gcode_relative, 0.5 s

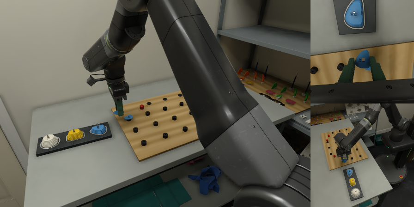R 649 142 81, 0 0 -100, 100 1 0, 31. Base. Camera -32 250 519, 80 -31 -52, -37 -93 -2

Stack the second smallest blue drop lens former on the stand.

G91 G1 X-9.6 Y82.4 Z-11.8 A-0.1 B-0.2 C-0.3 S26.0
